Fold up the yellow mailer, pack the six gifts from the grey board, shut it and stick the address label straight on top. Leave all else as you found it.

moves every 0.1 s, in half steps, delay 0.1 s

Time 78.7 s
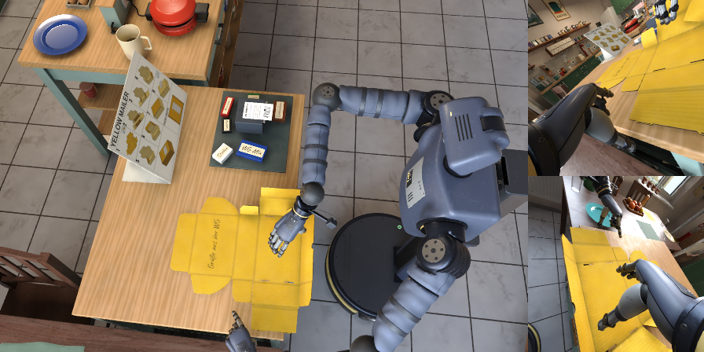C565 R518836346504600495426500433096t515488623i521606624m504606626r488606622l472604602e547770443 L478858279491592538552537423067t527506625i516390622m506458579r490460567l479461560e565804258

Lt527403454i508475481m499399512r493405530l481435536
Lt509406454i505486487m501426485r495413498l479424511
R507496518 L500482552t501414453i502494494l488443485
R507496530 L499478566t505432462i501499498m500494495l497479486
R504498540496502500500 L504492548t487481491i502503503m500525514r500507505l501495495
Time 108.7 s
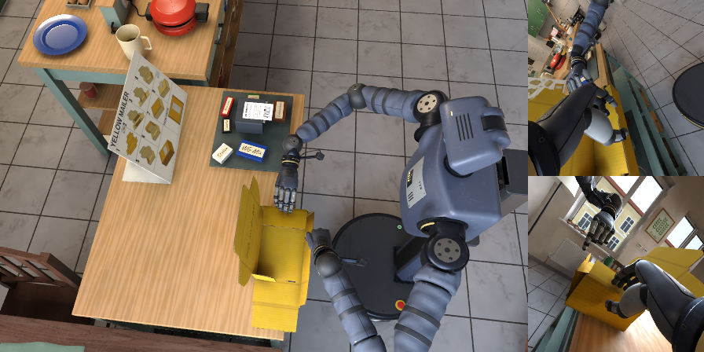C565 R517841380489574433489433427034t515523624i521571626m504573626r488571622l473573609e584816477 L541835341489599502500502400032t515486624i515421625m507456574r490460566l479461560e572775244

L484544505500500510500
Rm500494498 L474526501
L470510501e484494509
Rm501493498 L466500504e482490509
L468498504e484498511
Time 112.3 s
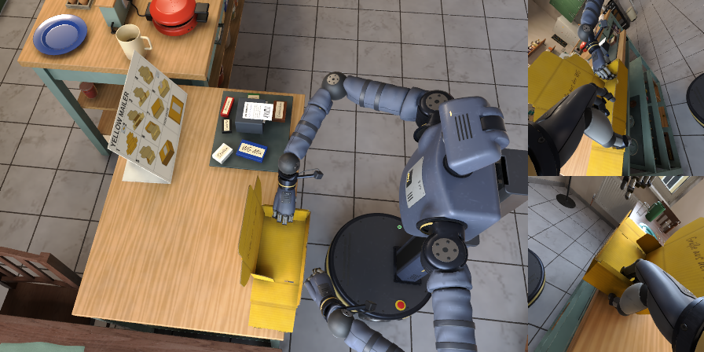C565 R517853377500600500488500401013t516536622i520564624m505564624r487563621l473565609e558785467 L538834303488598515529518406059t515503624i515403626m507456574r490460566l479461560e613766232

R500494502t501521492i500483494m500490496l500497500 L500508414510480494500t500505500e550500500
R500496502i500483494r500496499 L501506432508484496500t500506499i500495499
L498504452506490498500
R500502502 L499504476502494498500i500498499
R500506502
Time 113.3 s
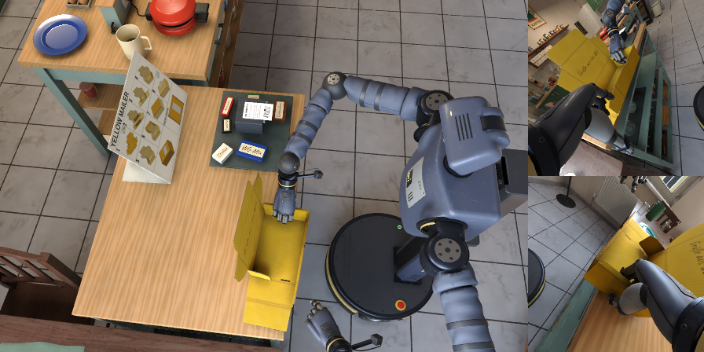C565 R517854378500600500488500401012t516536622i521563624m504562624r488560621l473561609e558786467 L538836285489597521543524413070t515512623i515398625m507456574r490460566l479461560e622766233

Rt500522491i499483494m500491497r500496499
hold
hold
R502498500 L502498502
R504496500 L504496504
hold
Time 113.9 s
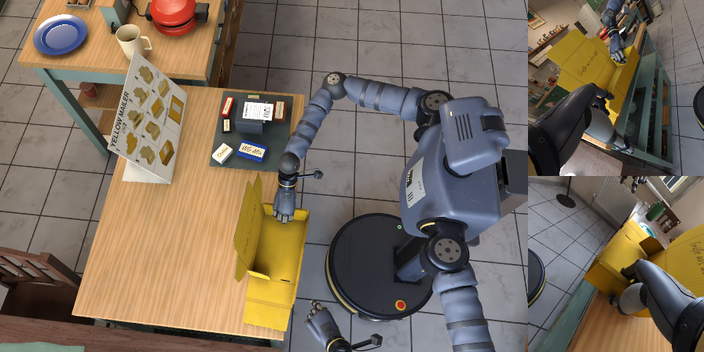C565 R517854377500600500488500401011t516536622i520562625m504561625r487560621l473561609e558786467 L538836285489597521543524413070t515512623i515398625m507456574r490460566l479461560e622766233

R502500502t499521491
hold
L500500500
R500500500498500500500t499517494i500487495m501493497
R500500498492500500500t500507498i500495498m500497499r500499500
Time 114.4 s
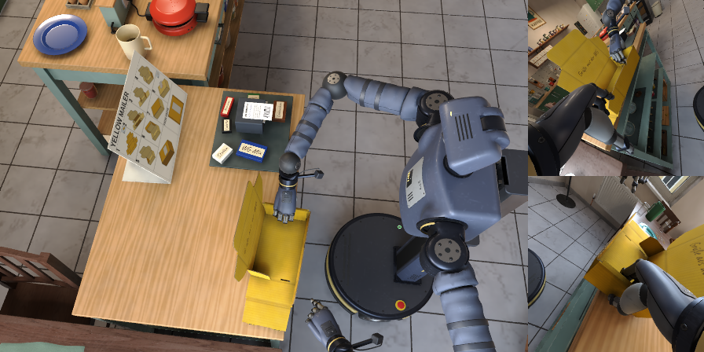C565 R518854378500600500488500401011t516536622i520562625m504561625r487559621l473561609e558786467 L539835285489597521543524413070t515512623i515398625m507456574r490460566l479461560e622766233

R500504494488500501500t500499500i500501500m500501500r500501500l500501500
R500510494496500500500t500499500i500502500m500502500r500502500l500502500
R498516494508500500500t500502499i500499500m500500499r500500499l500501500
R498516498510500500500t500502499i500499500m500500499r500501500l500501500
R500512500t499502500i501500500m501500500l500499500
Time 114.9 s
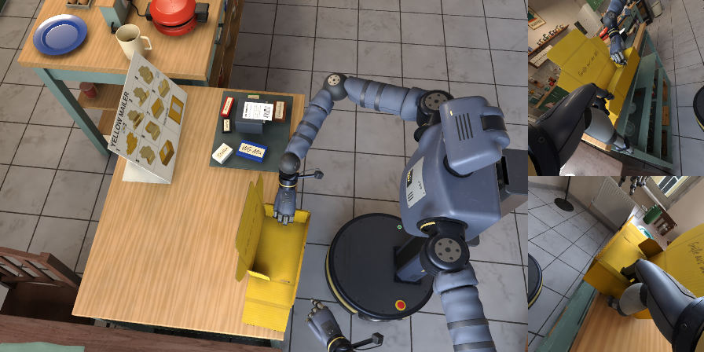C565 R517856376499600499488499401018t516531623i520565625m504563625r487561621l472563609e558788466 L539835285489597521543524413070t515512623i515398625m507456574r490460566l479461560e622766233

R500506504496500500500t501514496i501494498m500497499r501500500
R502504506490500500500t502526491i500488496m500494498r500498499
R502500508486500501500t503530488i500485495m500492498r500497499
R502496508482500503500t503523490i499485495m501492497
R500494508480500503500i499484495m501491497l500499500
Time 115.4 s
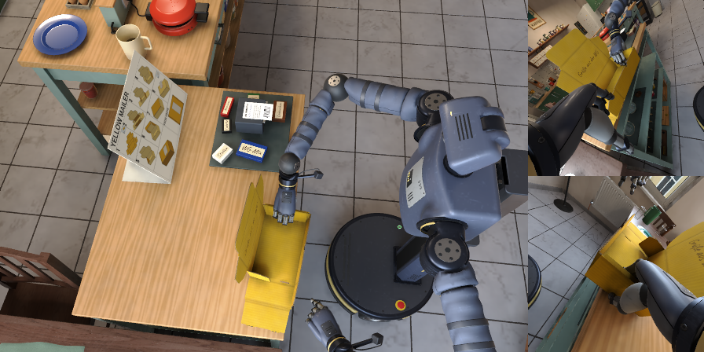C565 R518857377499600493488493401009t516539622i521563624m504562624r487561621l472562609e560790468 L539835285489597521543524413070t515512623i515398625m507456574r490460566l479461560e622766233

R502492506482500503500t502521490i499483494m500490496r501497499
R500492506486500503500l500498500
R500492504488500501500
hold
R500496500
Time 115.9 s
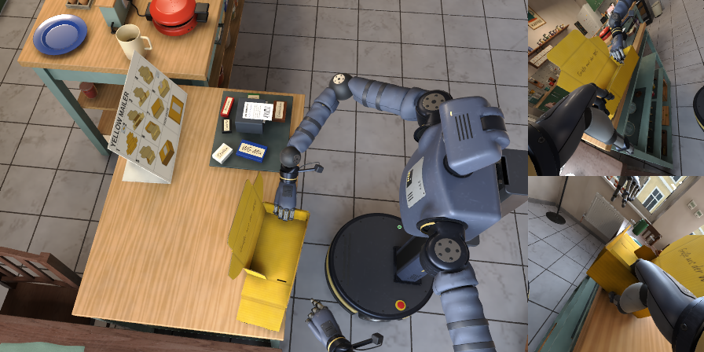C565 R518855378498598478488478403007t516540622i520563625m503561625r488560621l472560609e566796473 L539835285489597521543524413070t515512623i515398625m507456574r490460566l479461560e622766233

R500498498510500500500
R500500496522500499500e471460483
R500500492528500497500
R500502494530500497500
R500500496520500497500
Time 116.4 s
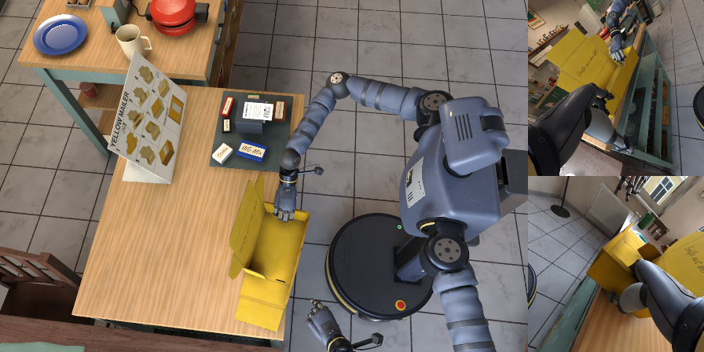C565 R518855378499600491488491401007t516540622i520563625m503561625r488559620l472560609e561790470 L539835285489597521543524413070t515512623i515398625m507456574r490460566l479461560e622766233

R500500500508500500500
hold
R500500502t501523490i500482494m501491497l500499500
hold
Lt514492502i501494498m499500505r500500501
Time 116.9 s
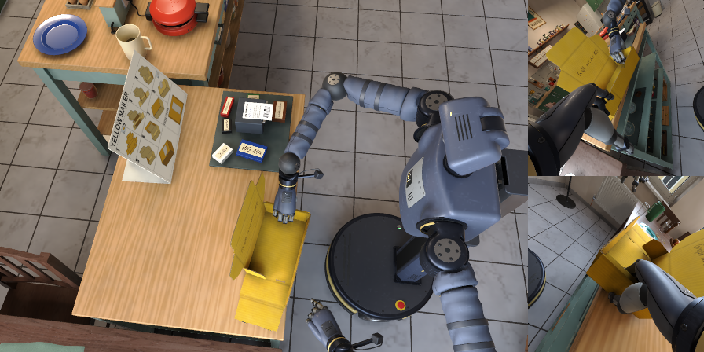C565 R518855378500600500488500401007t516539622i521561625m504559624r488558620l472559609e558787467 L539835285489597521543524413070t515512623i515398625m507456574r490460566l479461560e622766233

Lt545465498i505477489m498492529r499500513l500499503
Lt558435481i508467481m497452550r496477546l497495526
Lt540415461i510464474m498407532r493426548l488462544
Lt501420454i507480483m500407499r493398512l485425526
Lt481448469r496422483l483425497
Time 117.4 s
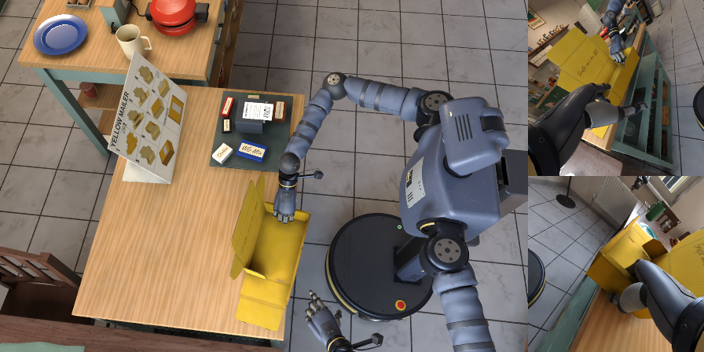C565 R518855378500600500488500401006t517539623i521561625m504559625r488558620l472559609e558787467 L539835285489597521543524413047t578449606i523368609m503407627r486434615l478453590e622766233

Lt482478488i501498498l489457482
Lt490495501i501499499m500503502r500493494l498488491
Lt493506510i502509507m500542519r501521515l500504503
Lt489513515i502521515m501592501r505576518l504537517
Lt480518515i502524516m501595455r507601479l513574500
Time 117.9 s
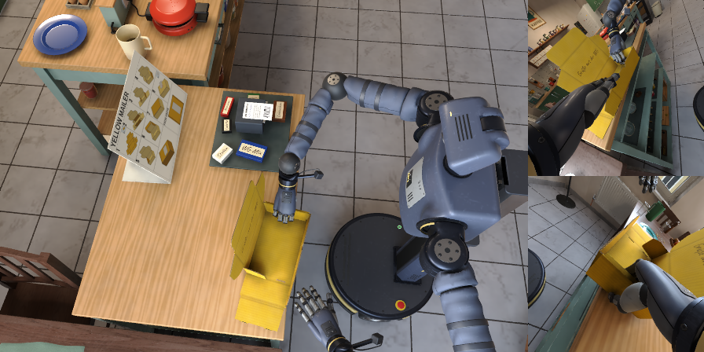C565 R518855378500600500488500401006t517539623i521561625m504559625r488558620l472559609e558787467 L539835285489597521543524413014t558403583i527367608m504382624r483372611l462384592e622766233

Lt477513508i501517510m501556439r506574443l515572465
Lt480507502l504541452
Lt488506500i500504502l505508468
Lt487507502i500503501m500500496r500500494l504499489
Lr500499496
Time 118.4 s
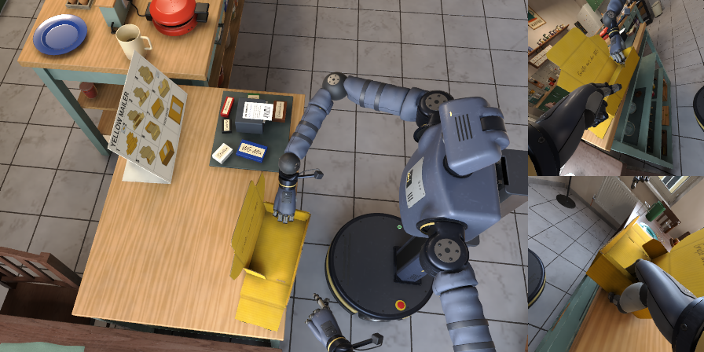C565 R518855378500600500488500401006t517539623i521561625m504559625r488558620l472559609e558787467 L539835285489597521543524413000t538407594i529389621m505460566r490463562l477463557e622766233

Lt497510501i500501500l501499498
R500500502500498500500 Lt498504500
R500500502500494500500 Lt498503500
R500500502500492500500
R500498500500490500500
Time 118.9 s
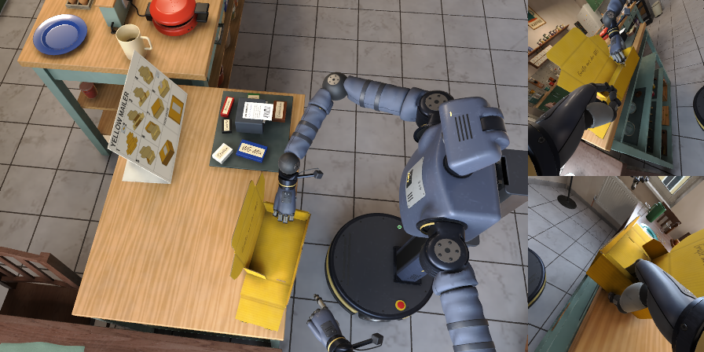C565 R518855378500600500489500401006t517539623i521561625m504559625r488558620l472559609e558787467 L539835285489597521543524413000t533421594i529390621m505460564r490462559l478462554e622766233

R500498502500488500500
R498500502502488500500
R498500502502488500500
R500500500500488500500
R500500502500490500500i499482493
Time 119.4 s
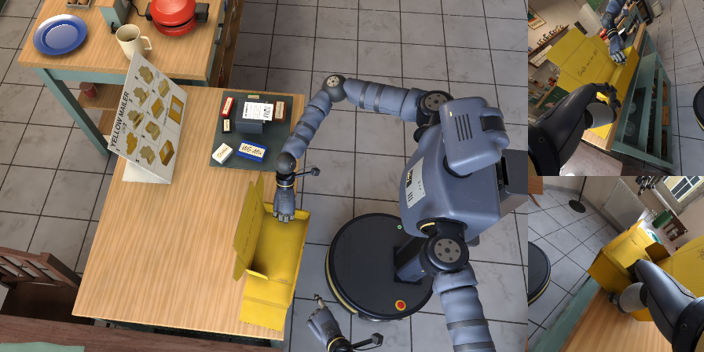C565 R517855378500600500499500400006t517539623i521561625m504558624r488558620l472559609e558788466 L539835285489597521543524413000t532422594i529390621m505460564r490462559l478462554e622766233

R500500502500492500500
hold
hold
R500500500502496500500
R500500500500492500500
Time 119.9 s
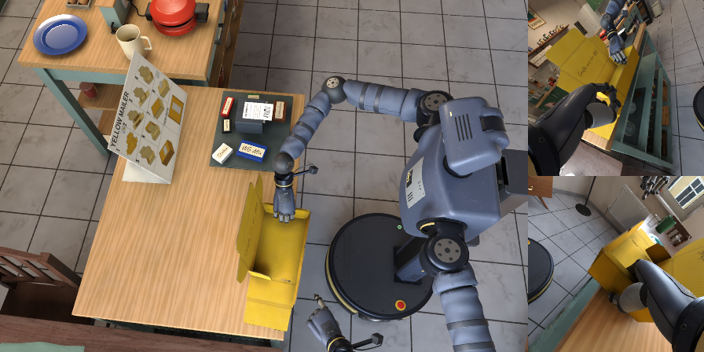C565 R517855378500600499505499400006t517539623i521561625m504558624r488558620l472559609e558789465 L539835285489597521543524413000t532422594i529390621m505460564r490462559l478462554e622766233

R500498500500490500500
R500498500500490500500
R500500500500490500500e496494494
R500500500500490500500
R500500500502492500500
